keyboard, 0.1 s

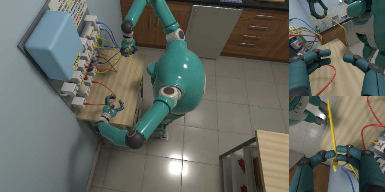R -109 976 867, -3 100 -1, -94 -3 -34, 0, tips 0 -11 130, 12 6 132, -12 6 131. L -177 1069 571, 35 21 92, 82 41 -40, 26, tips 0 22 129, 12 -21 130, -12 -21 130. Base. Camera 2109, 0 88 48, 100 0 0

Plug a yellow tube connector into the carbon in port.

R> a1 r9 q4 L> d1 f1 w3
